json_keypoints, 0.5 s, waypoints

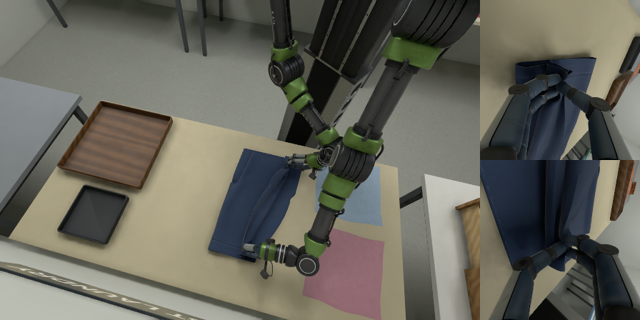R 199 130 42, 41 -65 -64, 34 -54 77, 0, tips 0 1 141, 12 13 144, -12 13 145. L 592 252 43, 35 -54 -77, 41 -65 64, 0, tips 0 4 143, 12 -7 145, -12 -9 146. Base. Camera 725 318 1016, -34 -32 -88, -73 68 3
{"right": {"points": [150.1, 207.4, 119.2, 195.9, 135.0, 34.5, 202.8, 124.2, 49.9], "thumb": [0.0, 0.9, 141.3], "index": [11.5, 13.1, 143.9], "middle": [-11.5, 12.7, 144.7]}, "left": {"points": [550.4, 317.3, 134.4, 595.9, 245.7, 49.0, 587.7, 258.6, 36.1], "thumb": [0.0, 4.3, 143.1], "index": [11.5, -7.4, 145.3], "middle": [-11.5, -9.0, 145.8]}, "base": [0.0, 0.0, 0.000]}

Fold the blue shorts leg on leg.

{"right": {"points": [153.8, 200.9, 132.9, 184.7, 150.6, 24.5, 208.2, 114.1, 63.9], "thumb": [0.0, -29.8, 145.4], "index": [11.5, 25.7, 146.6], "middle": [-11.5, 25.6, 146.7]}, "left": {"points": [554.3, 312.8, 142.1, 603.5, 235.5, 59.1, 576.9, 277.1, 26.0], "thumb": [0.0, 29.0, 146.0], "index": [11.5, -26.4, 146.8], "middle": [-11.5, -27.3, 146.7]}, "base": [-0.6, 0.1, 0.000]}
